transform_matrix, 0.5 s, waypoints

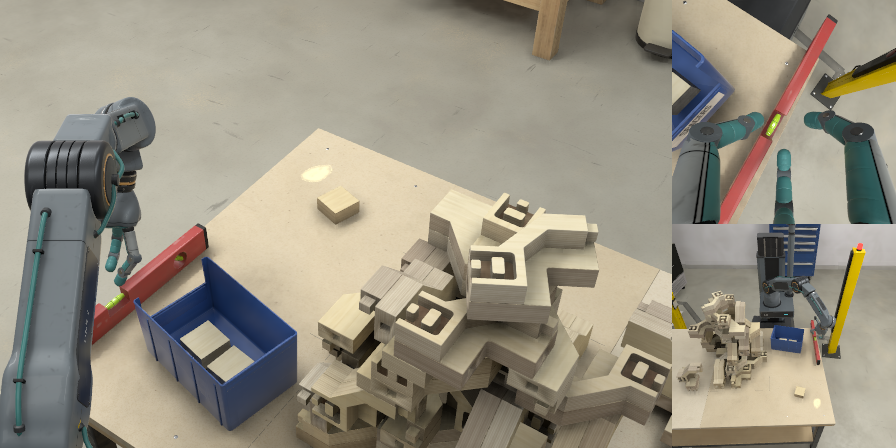R 474 340 109, -47 -7 -88, -1 100 -8, 53, tips 0 -34 146, 30 17 146, -30 17 147. Camera -162 -584 1189, 60 42 -68, 57 -82 -1
matrix: -0.884 -0.011 -0.468 0.474 0.025 0.997 -0.071 0.340 0.467 -0.075 -0.881 0.109; gripper: 0.053; thumb: 0.000 -0.034 0.146; index: 0.030 0.017 0.146; middle: -0.030 0.017 0.147

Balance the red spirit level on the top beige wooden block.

matrix: -0.884 -0.011 -0.468 0.474 0.025 0.997 -0.071 0.339 0.467 -0.075 -0.881 0.034; middle: -0.030 0.017 0.146
